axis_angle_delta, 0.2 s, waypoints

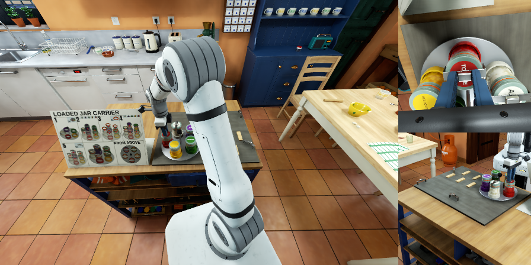R 552 145 130, 0 0 -100, 96 -27 0, 21. Camera 0 127 686, 65 -20 -73, -29 -96 0

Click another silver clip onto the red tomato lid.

position: 0.0 0.0 0.0; rotation: -0.51 0.86 -0.05 0.1; gripper: 3.1
